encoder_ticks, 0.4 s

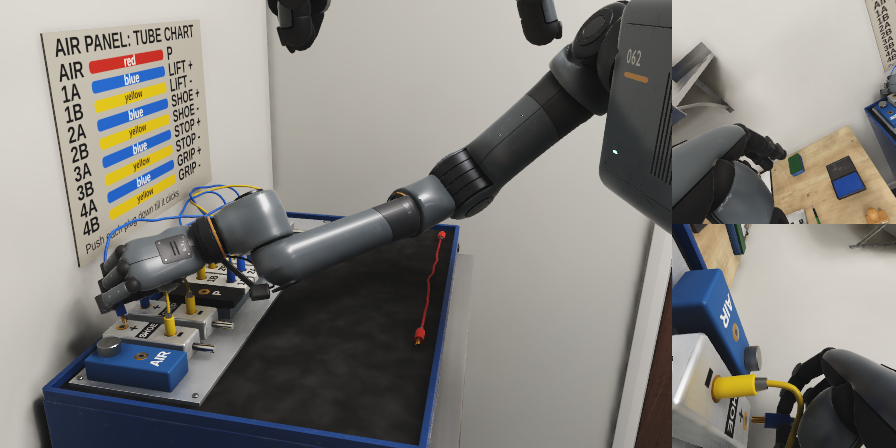R joints 36 21 -42 71 -15 -23 9, 764 -71 72, 75 -23 -62, 51 80 32, 0, tips 17 34 108, 25 57 109, 6 44 65, -13 42 58. L joints 71 128 -44 114 -63 73 -164, 421 331 441, 0 0 -100, -100 0 0, 96, tips 17 13 122, 29 -106 123, 6 -107 125, -18 -107 121. Torso joints 795. Base. Camera 460 652 453, 1 -94 -35, -100 -1 0
2454,2285,1571,2853,1874,1782,2155,0,17,34,108,25,57,109,6,44,65,-13,42,58,2861,3502,1544,3341,1326,2879,178,96,17,13,122,29,-106,123,6,-107,125,-18,-107,121,795,0,0,2048

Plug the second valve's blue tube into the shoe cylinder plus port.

2448,2267,1588,2824,1840,1808,2162,0,18,39,106,25,52,107,6,45,64,-13,43,57,2861,3501,1544,3340,1326,2879,178,96,17,13,122,29,-106,123,6,-107,125,-18,-107,121,795,0,0,2048
